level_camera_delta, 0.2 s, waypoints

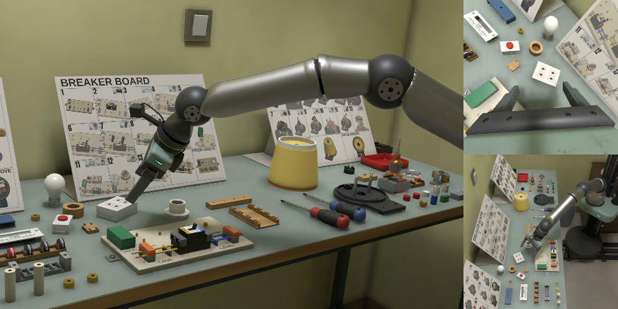R -163 410 1186, -50 83 25, 4 -26 96, 90. Camera 500, 2 27 96, 100 -9 0

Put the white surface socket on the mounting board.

R494507512493513505500
